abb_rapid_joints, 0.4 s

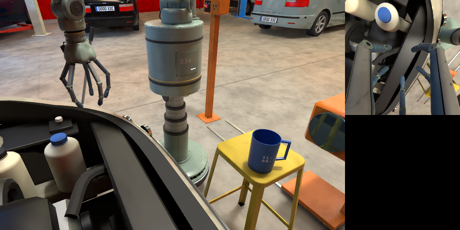R joints 42 20 17 15 -19 20 -122, 278 -481 935, 1 1 -100, 50 87 1, 94, tips 0 -59 192, 48 -16 192, 29 41 192, -29 41 192, -48 -16 192. Torso joints 230. Camera 1030 -540 1271, -77 39 -51, 46 89 -2
MoveAbsJ [42.4,19.5,17.0,14.8,-19.2,19.9,-122.3], vmax, fine, tool0;
g_MoveTo 93.6;
Set_thumb [0.0,-58.7,191.8];
Set_index [47.9,-15.6,191.8];
Set_middle [29.5,40.6,191.8];
Set_ring [-29.5,40.6,191.8];
Set_little [-47.9,-15.6,191.8];
Set_torso [230.0];

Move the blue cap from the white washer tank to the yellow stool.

MoveAbsJ [44.6,24.4,19.2,7.8,-11.1,24.1,-127.8], vmax, fine, tool0;
g_MoveTo 54.4;
Set_thumb [0.0,-37.8,188.8];
Set_index [23.6,-8.2,186.8];
Set_middle [14.9,19.8,186.8];
Set_ring [-14.9,19.8,186.8];
Set_little [-23.7,-8.2,186.8];
